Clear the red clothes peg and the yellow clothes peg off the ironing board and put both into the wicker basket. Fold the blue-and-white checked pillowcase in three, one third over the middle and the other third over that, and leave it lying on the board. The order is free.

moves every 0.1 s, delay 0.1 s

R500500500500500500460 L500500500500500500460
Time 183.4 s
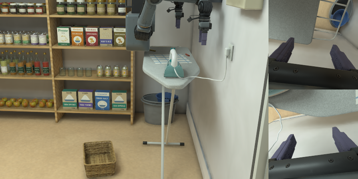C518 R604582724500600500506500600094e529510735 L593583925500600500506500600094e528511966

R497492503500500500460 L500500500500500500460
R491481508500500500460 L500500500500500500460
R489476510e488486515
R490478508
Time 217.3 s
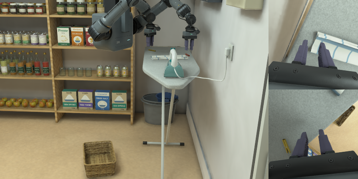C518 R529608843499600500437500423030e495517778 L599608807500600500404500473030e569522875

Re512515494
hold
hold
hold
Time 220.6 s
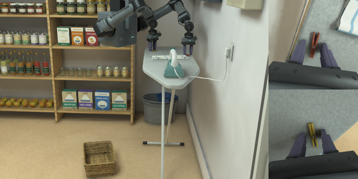C518 R536624878500600500429500430040e506529813 L602624836500600501402500481040e585532905

hold
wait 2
R500499499
R499499499 L499499500
hold
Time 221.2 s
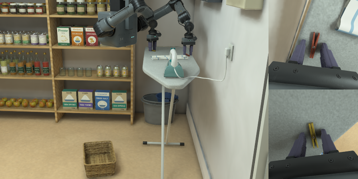C518 R536624877500600500429500430040e506529813 L602624836500600500402500481040e585532905

R500500500
hold
hold
R500500500500500500469 L500500500499500500469
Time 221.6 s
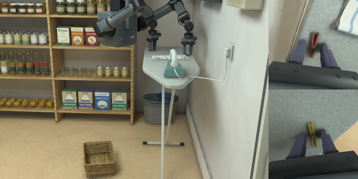C518 R536624877500600500429500430040e506529813 L602624836500600500402500481040e585532906

hold
hold
hold
hold
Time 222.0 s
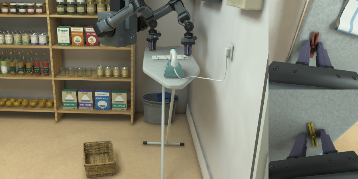C518 R536624877500600500429500430023e506529813 L602624836500600500402500481012e585532906

hold
hold
L500500500500500500497
R500493499500500500497 L500496500500500500497
R499481497 L499488500500499500497
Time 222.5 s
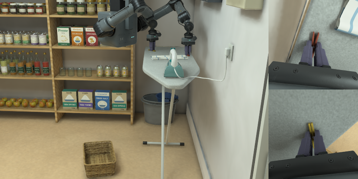C518 R536624877500600500429500430012e506528813 L602624836500600500402500481012e585531906

R498471490500497500500 L497480501500496500500
R495466479500492501500 L494474503500491500497
R492470468500489501500 L489473506500488500497
R490480459499488500500e471484469 L484476509501487500500
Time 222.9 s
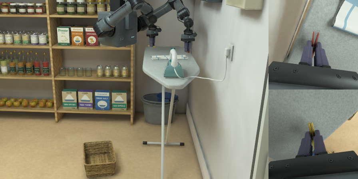C518 R534609869500600500437500423012e497521805 L599613837500600499405500470012e583527910

R488488454499488500500e470489466 L479480512501487500500
R488492452500489501500e470494465 L476485514500487500500
R489495455500489501500 L477490513500487500500e497492517
R491496461500488500500 L479493512500486500500e494490513
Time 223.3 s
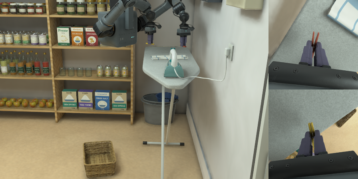C518 R530606851500600500449500414012e484518790 L591606842501600499412500453012e582523917

R492496469499488500500 L483495510500486501497e495492510
R494497477499489500500 L487497507500487501497e498496508
R497498486500492500500 L492498504500490500497
R499499494500496500500
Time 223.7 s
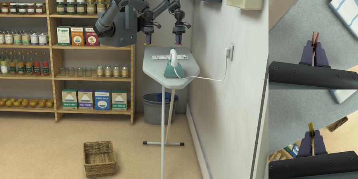C518 R526604838500600500465500406012e476517784 L584604846501600499423500436012e580521921

hold
L500500501
hold
L500500500
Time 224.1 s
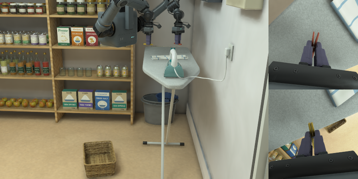C518 R526604837500600500467500406012e476517784 L583604846501600499424500435012e580521921

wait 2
B500499500
B499495503
B496488508
B494480513
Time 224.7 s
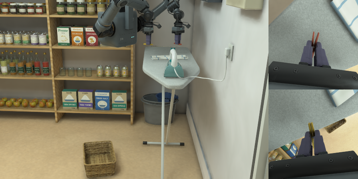C518 R526604837500600500467500405012e475517782 L583604846501600499424500434012e578521920

B491472517
B489464522
B487457527
B485451531
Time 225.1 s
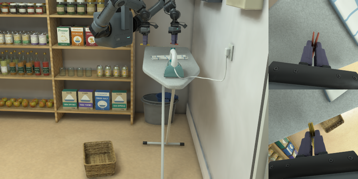C518 R517604833500600500473500404012e469517774 L573604845501600499428500430012e563521919

B484446534
B483442537
B482438539
B481435541
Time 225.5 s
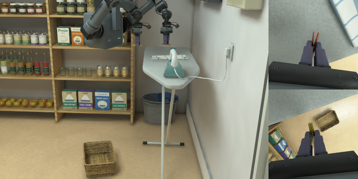C518 R499604822500600500485500401012e460517759 L554604841501600499438500422012e537521914

B481434542
B481434542
B481435541
B481436540
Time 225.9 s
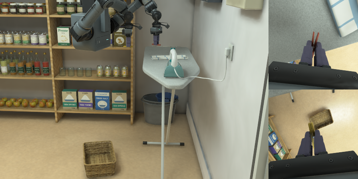C518 R485604810500600500496500400012e452517741 L536604835501600499447500415012e508521904

B482439539
R500500500 B483443536
B485448533
B486454530
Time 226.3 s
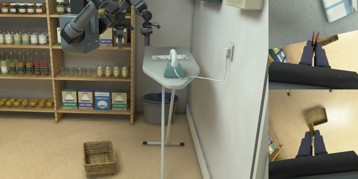C518 R471604796500600500508500400012e446517725 L519604827501600500457500410012e484521893

B488460526
B490467521
B492475516
B494483511
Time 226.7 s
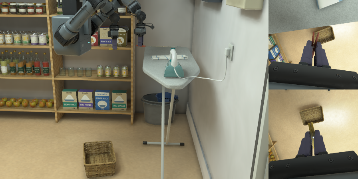C518 R463604787500600500515500401012e444517715 L509604821501600500464500407012e471521885

B497491506
hold
hold
hold
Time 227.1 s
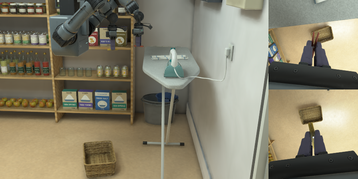C518 R462604785500600500517500401012e444517713 L507604820501600500465500406012e469521884

hold
hold
hold
hold
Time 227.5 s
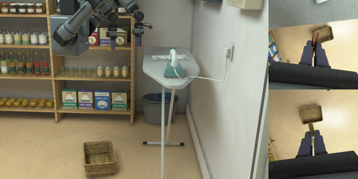C518 R462604785500600500517500401012e444517714 L507604820501600500465500406012e469521884

R496511499 L492511499500498500500
R492523498 L482523498500496500500
R489534496 L474533497500495500500
R487540496 L470538497500495500500
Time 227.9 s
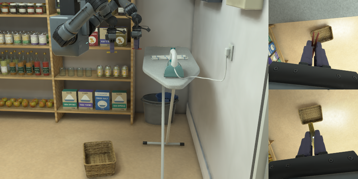C518 R458615784500600500517500401012e448521713 L499615819501600500471500404012e471525886

R486543496 L468541496500496500500
R486543496e516519505 L468541497500496500500e511515498
R486543495e516519507 L468541496500495500500e512514495
R486543495e517522509 L467541496500495500500e514517491
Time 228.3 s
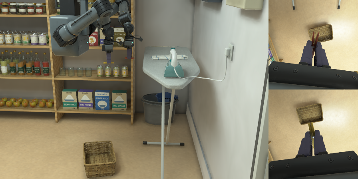C518 R453632782500600500517500401012e455530715 L486631818501600500477501403012e476532885

R486543496e518525510 L467542496499496501500e516520488
R486543495e517526511 L468541497499496501500
R486543496 L468541497500495500500
R485543496 L467542496500495500500
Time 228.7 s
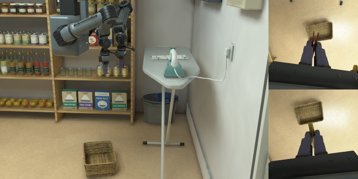C518 R447652781500600500517500401012e463542721 L472650817501600500484500401012e484541878

R485542495 L467541496500496500500
R486543495 L468541496500496500500
R486543496 L468541496500496500500e514534468
R486543496500499500500 L467541496500495500500e511536465
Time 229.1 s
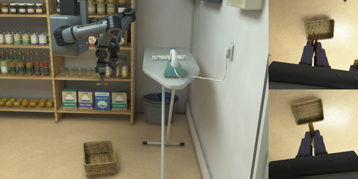C518 R440671779500600500517500401012e469558726 L458668815500600500490500400012e491556865

R486542495 L467541497500495500500e507541464
R486542495 L467541497500496500500e504545468
R486543495 L468541496499496500500e500545469
R486543496e499546499 L468541496499495500500e496553476
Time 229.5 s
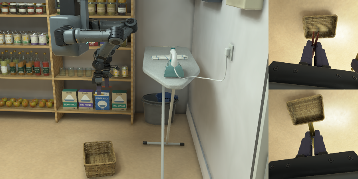C518 R434690777500600500518500402012e471576730 L443687813500600500497500400012e493575850

R487543497e493558485 L468542496500495500500e492562484
R487543497e485564475 L467542496500496500500e488566492
R488544496e479563471 L470543496500496500500e482568504
R490544497e473560471 L472544497500495500500e476569516
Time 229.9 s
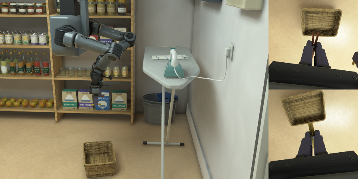C518 R428712775499600500518500402012e465603721 L428708811500600500505500400012e487604846

R492544498e468554473 L476546499500495500500e473561520
R493545498e465549475 L480548499500496500500e470554523
R494545498e469539483 L485550499499496500500e469547526
R496544498e474530491 L488550499499495500500e473536520
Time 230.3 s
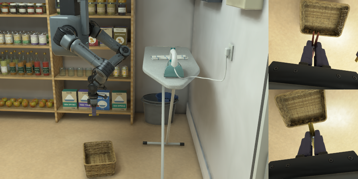C518 R425732774499600499518499402012e451624712 L419730810500600500512500401012e474629856

R499539500e478524495 L494544500500495499500e476527515
R500533500e484517499 L498537499499496500500e480520512
R500524500e487513499 L499528499499497500500e485514510
R501517501e487511497 L501520500e488510509
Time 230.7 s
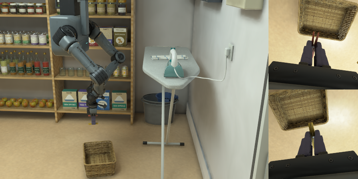C518 R424745774500600499518499402012e443633712 L418745811500600501518501402012e465638861

R500509500e491507497 L501510499e493505506
hold
L501500500
hold
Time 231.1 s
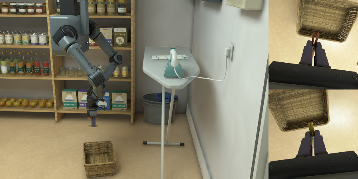C518 R424747774500600500518500402012e441635711 L418747810500600500518500402012e463640862

hold
R500500501
R500501500 L500501499
R500505500e500504499 L500505499e500505500
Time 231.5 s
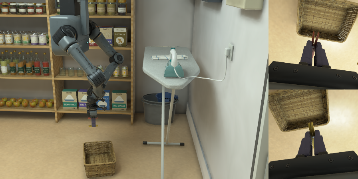C518 R424747774500600500518500402012e441635711 L418747810500600500518500402012e463640862

R500510500e500510499 L500510500e500511500
R500514500e501515499 L500514500e501516501
R500518501e501519499 L500518500e501519500
R500523500e500522500 L500523500e500522500
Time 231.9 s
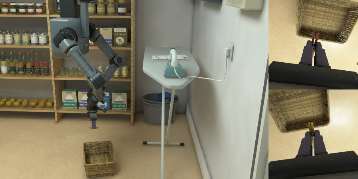C518 R424753774500600500518500402012e441641711 L418753810500600500518500402012e463646862

R500527500e499523501 L500527500e498523499
R500526500e499522501 L500526500e498522499
R500522500e499521500 L499522500e500520500
R500520500e500520499 L500520500e500520500
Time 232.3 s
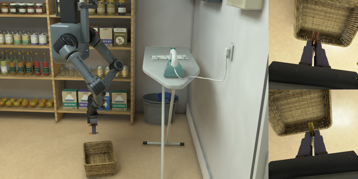C518 R425765774500600500518500402012e440651712 L418765810500600500518500402012e463656862

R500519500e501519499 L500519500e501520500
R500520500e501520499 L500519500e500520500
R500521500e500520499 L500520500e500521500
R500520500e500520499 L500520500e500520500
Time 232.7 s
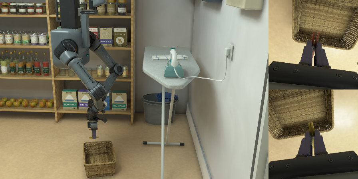C518 R425773774500600500518500402012e440660712 L418773810500600500518500402012e463665862

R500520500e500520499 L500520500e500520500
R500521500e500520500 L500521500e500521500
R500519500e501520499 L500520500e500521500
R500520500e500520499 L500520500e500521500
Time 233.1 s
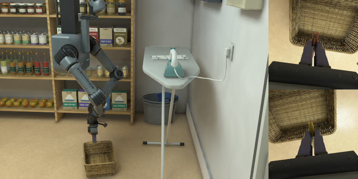C518 R424783774500600500518500402012e440669712 L418783810500600500518500402007e463674862

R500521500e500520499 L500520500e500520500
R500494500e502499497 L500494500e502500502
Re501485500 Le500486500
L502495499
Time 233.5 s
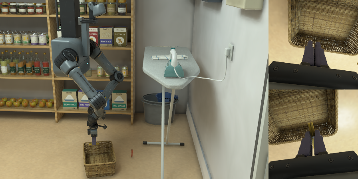C518 R424782774500600500518500402012e441670711 L418782810500600500518500402007e463675863

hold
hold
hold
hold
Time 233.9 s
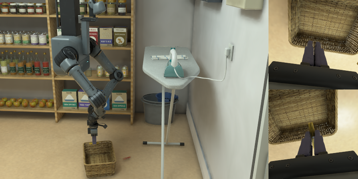C518 R424783774500600500518500402012e441670712 L418783810500600500518500402007e463675862

hold
hold
L511502502500496500533
L524503503500492500500
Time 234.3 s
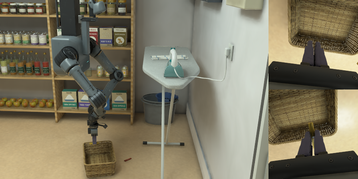C518 R424783774500600500518500402012e441670712 L421783811500600500522500402007e463675863

L537504504500491500500
L544505504500491500500
L546506504500491500500
L545506503500491500500e510489505
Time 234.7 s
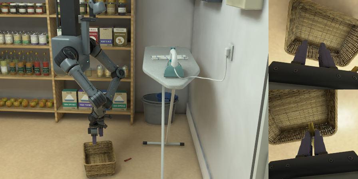C518 R425783774500600500518500402012e441670712 L440786812500600500535500406040e467671868

L544506504500491500500
L546505503500492500500
L546505504500492500500
L546505504500491500500
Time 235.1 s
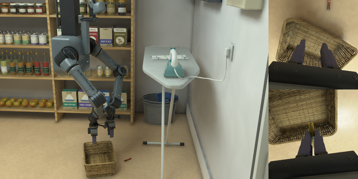C518 R425783774500600500518500402012e441670712 L458788814500600500545500411040e470667869

L545506504500491500500
L544506504500491500500
L539505503500491500500
L532504503500492500500
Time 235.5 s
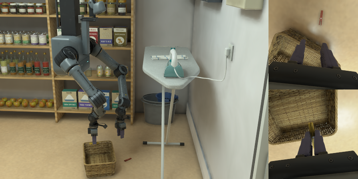C518 R425783774500600500518500402012e441670712 L477790815500600500557501418040e471666867

L524503502500494500500e503498493
L517502501e503497494
L510501501500499499500e501498497
hold
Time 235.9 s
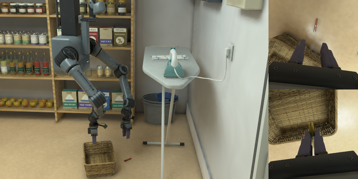C518 R425783774500600500518500402012e441670712 L485791816500600500562500422040e472666865

hold
L499500500
hold
hold
